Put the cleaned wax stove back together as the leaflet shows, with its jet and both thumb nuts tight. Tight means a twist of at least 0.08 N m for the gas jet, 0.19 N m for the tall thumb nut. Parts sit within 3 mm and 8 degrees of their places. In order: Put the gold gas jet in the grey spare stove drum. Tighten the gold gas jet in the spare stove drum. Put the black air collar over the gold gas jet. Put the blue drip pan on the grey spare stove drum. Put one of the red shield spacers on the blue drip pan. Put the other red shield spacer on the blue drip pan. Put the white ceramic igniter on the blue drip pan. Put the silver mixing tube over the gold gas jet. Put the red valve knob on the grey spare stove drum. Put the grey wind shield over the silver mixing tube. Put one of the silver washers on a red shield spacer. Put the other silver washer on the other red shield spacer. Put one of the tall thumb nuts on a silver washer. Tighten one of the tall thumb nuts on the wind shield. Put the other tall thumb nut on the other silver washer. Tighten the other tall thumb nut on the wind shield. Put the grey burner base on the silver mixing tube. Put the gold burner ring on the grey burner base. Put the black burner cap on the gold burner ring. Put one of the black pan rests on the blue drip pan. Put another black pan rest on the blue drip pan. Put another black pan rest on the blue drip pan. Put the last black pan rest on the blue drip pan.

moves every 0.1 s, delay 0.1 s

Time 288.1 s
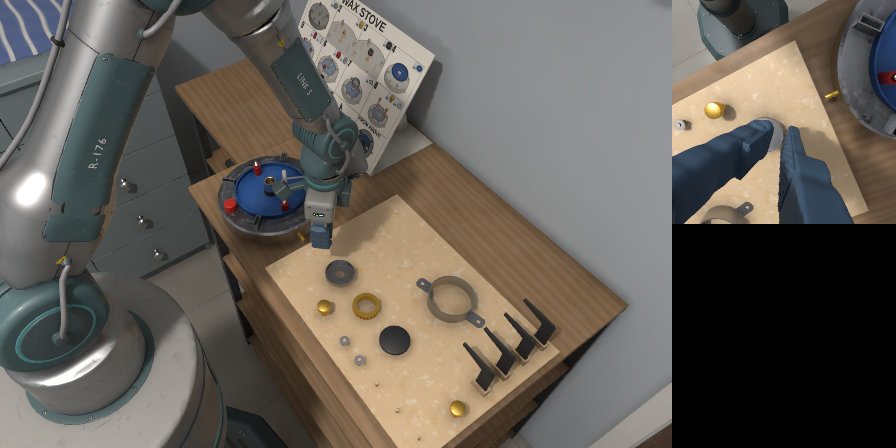C552 R494698392496600497518503598013e460550364

R535502480500515499500
R535503479500514499500
R536504479500514499500
R536504480500514498500
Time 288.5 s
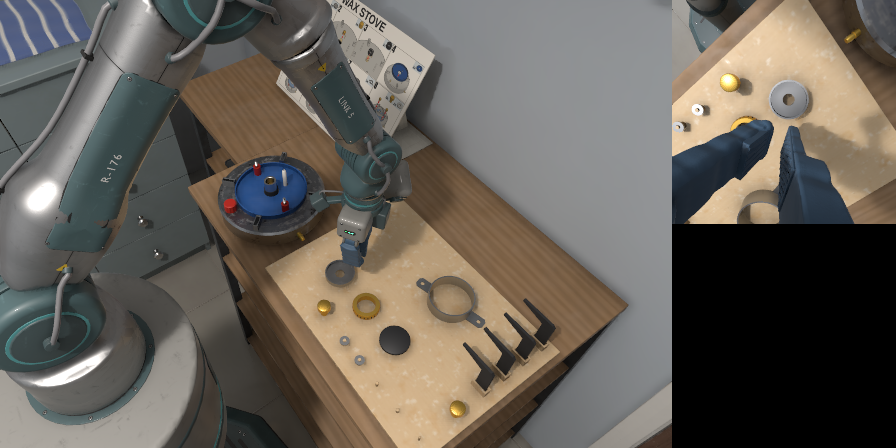C552 R510699384496600499539503592013e470554358

R536502480500513498500
R535501481500513498500
R534502482500512498500
R532503484500511497500
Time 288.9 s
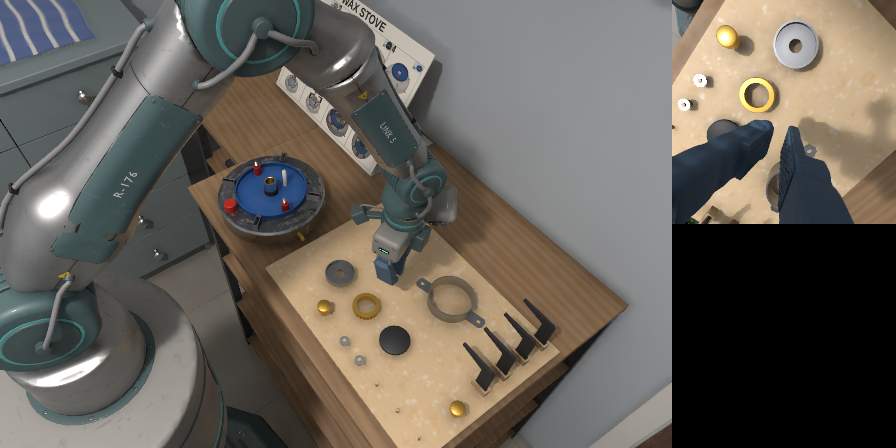C552 R526701376498600500557502582013e478558353

R529505486500509498500
R525508488500507498500
R520510490
R515511492500502499500
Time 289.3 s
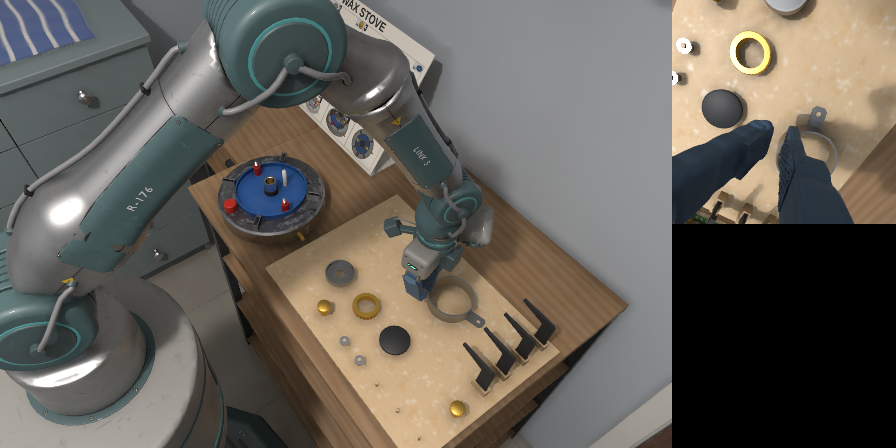C552 R538705370499600500565500576013e484564350

R513511493
R512511494
R509510494
R507508495
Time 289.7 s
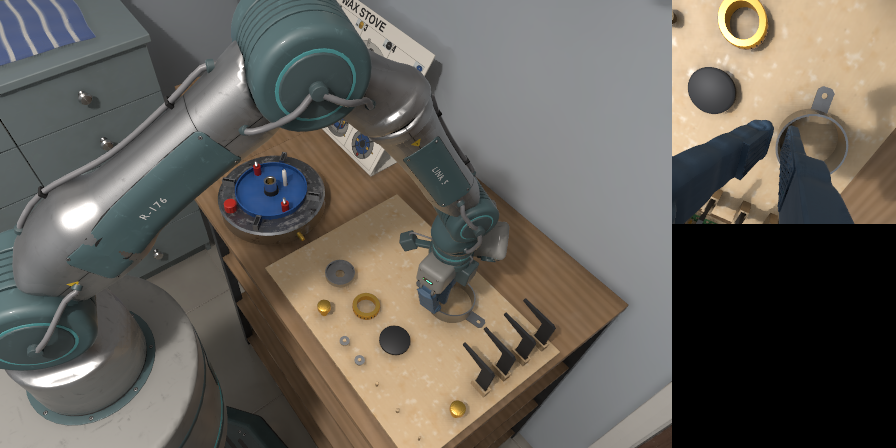C552 R543710368499600500566500575013e489569349

R504505497
R503502499
R501500499
hold
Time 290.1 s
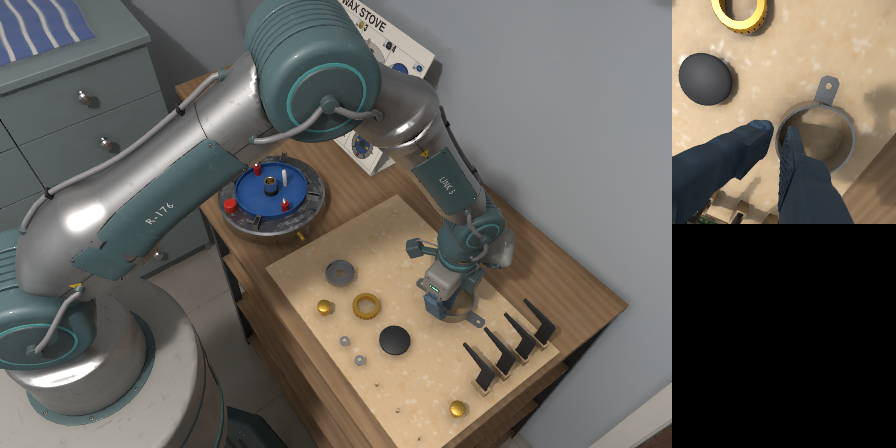C552 R545712367500600500566500575013e491571349

hold
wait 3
R498499501
R497499502
hold
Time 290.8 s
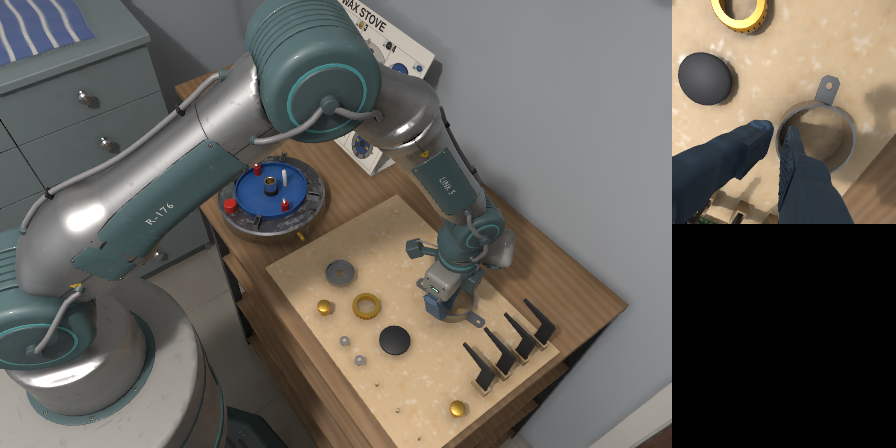C552 R545712367500600500566500575013e490571349

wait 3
R499499500
R499500500
R499502499
R499503499
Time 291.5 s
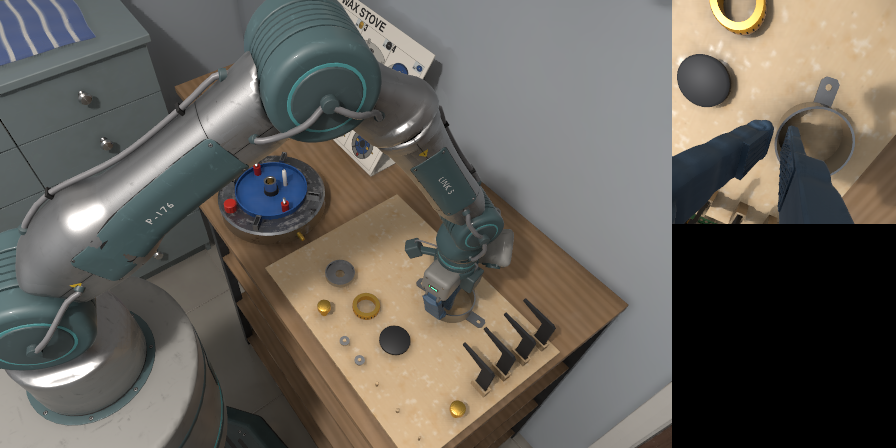C552 R545712367500600500566500575013e491571349

R499504499
R499505500
R499506499
R499506499
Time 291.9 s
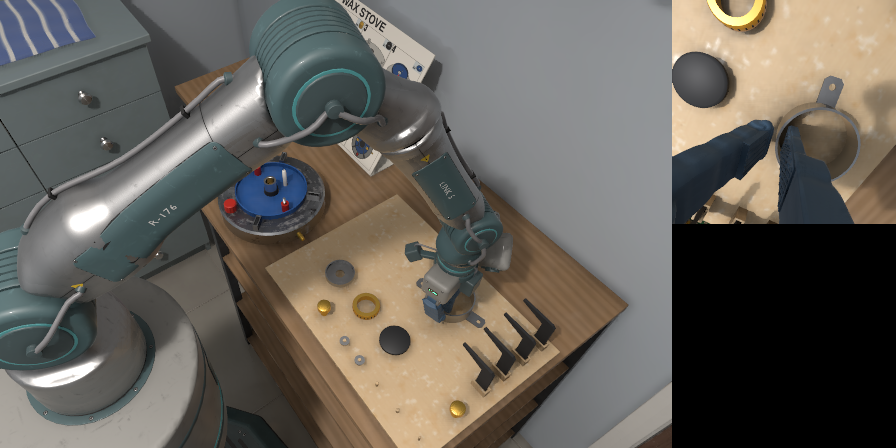C552 R545715367500600500566500575013e492573349

R499507500
R499506500
R499504500
R499502500
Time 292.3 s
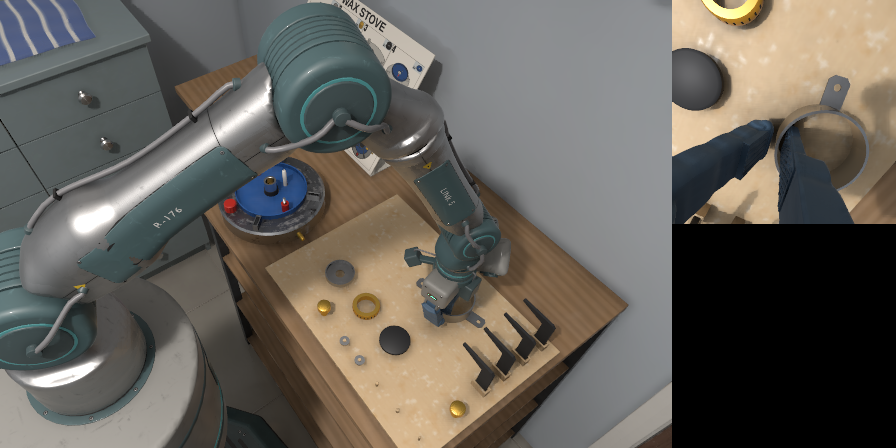C552 R545718367500600500566500575013e493575349

R498501500
R498500500
hold
hold
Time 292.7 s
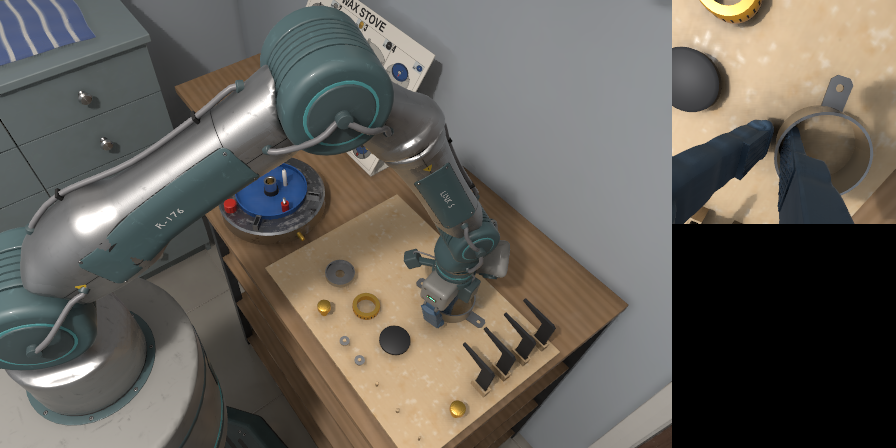C552 R545719367500600500566500575013e494576350

R499500500500500499497
R499500500500500499495
hold
hold
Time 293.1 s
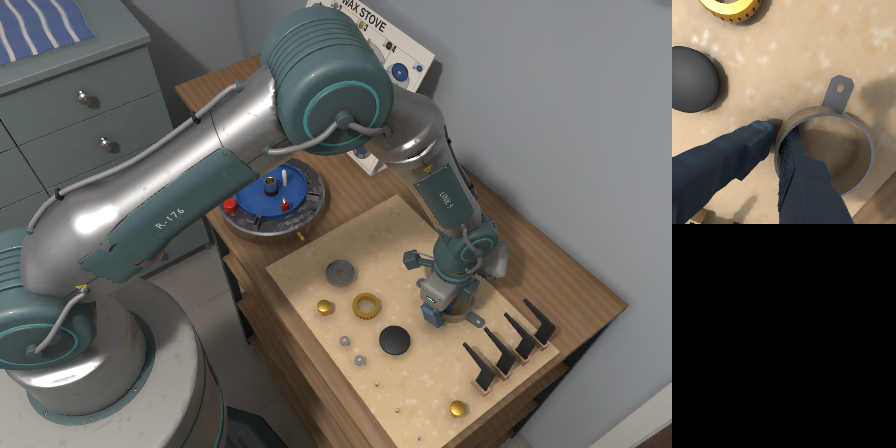C552 R545720367500600500566500575006e494576350

hold
R498499500500500500494
hold
hold
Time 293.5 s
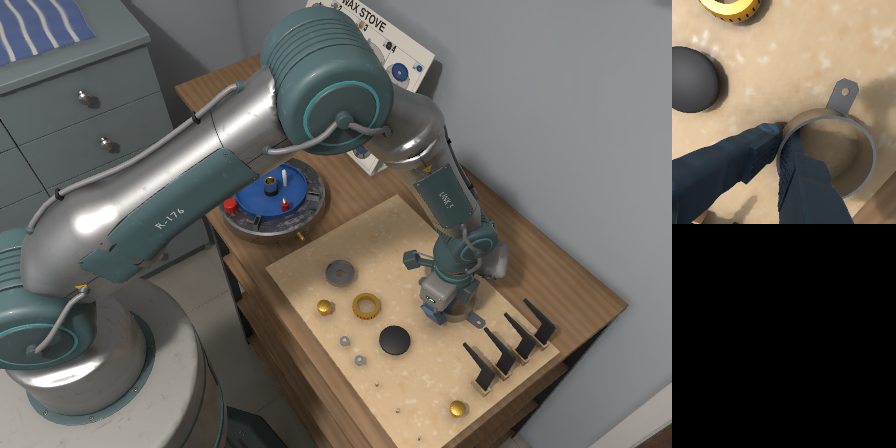C552 R545720367500600500566500575004e494576350

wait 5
R499498499
R499497499
R499495500
R499493501
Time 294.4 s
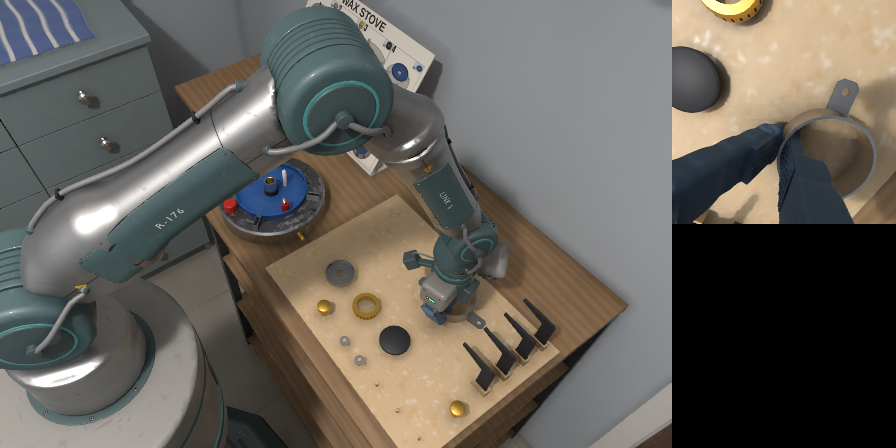C552 R545719366500600500566500575004e493575349

R499491501
R498490500
R497489501
R497489501
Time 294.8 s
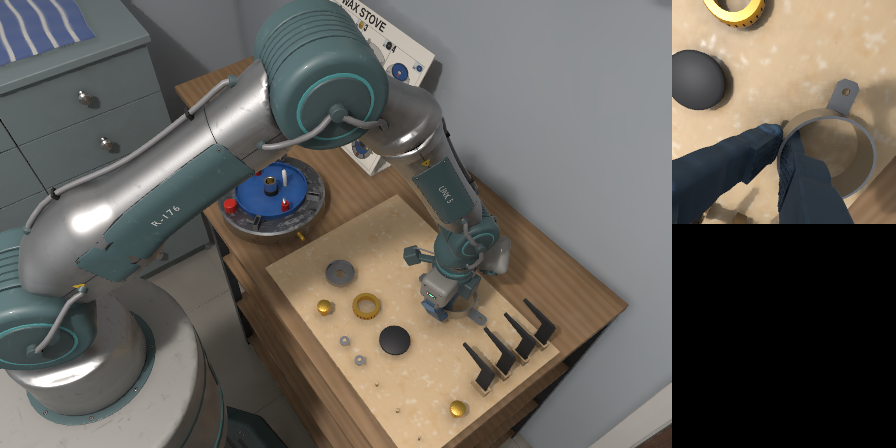C552 R544716367500600500566500575004e492573349

R498491501
R499494501
R499496501
hold
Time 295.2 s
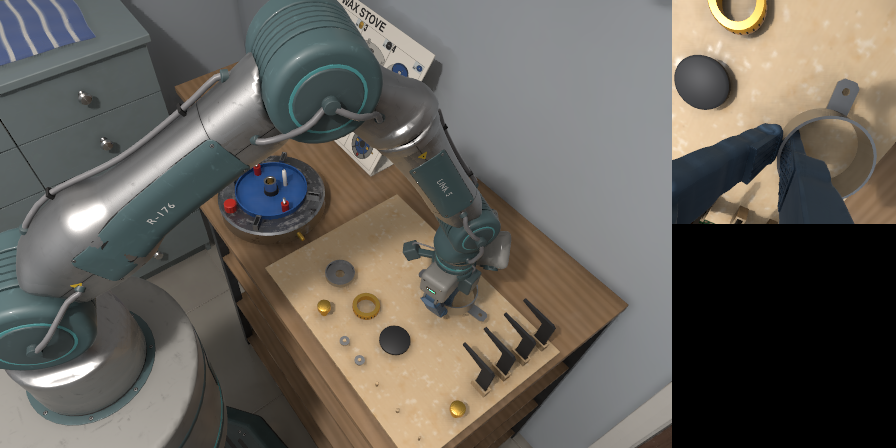C552 R544713367500600500566500575004e491571349

hold
hold
R497496501
R494493503
R490488507500501500500
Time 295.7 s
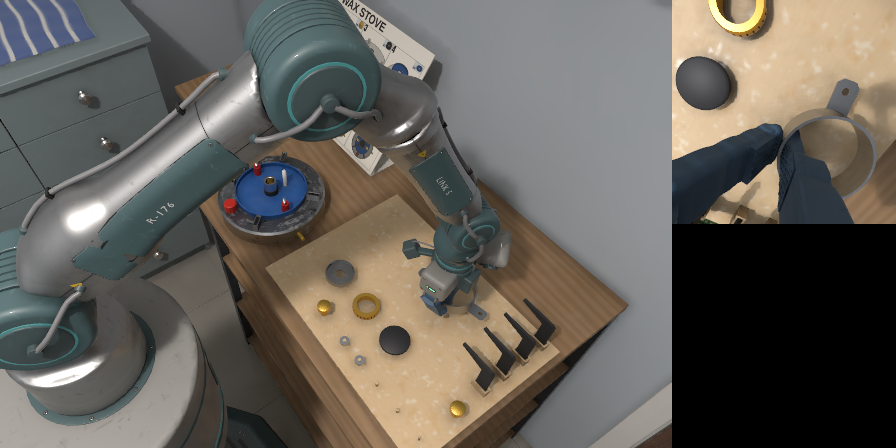C552 R543712368500600500566500575004e490570349

R486483510
R481479513500502500500
R475478517500503501500
R470479521500504501500
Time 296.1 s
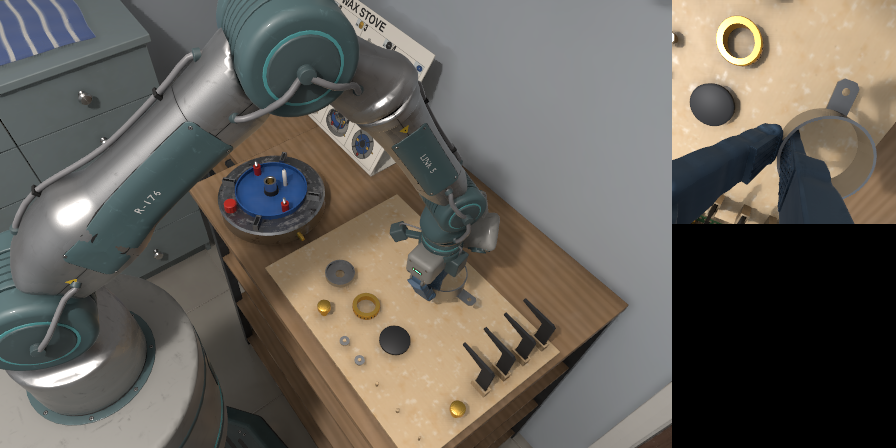C552 R536704373500600500568500573004e483563352

R467481524500504501500
R464484527500505501500
R462486528500505501500
R459488529500505501500
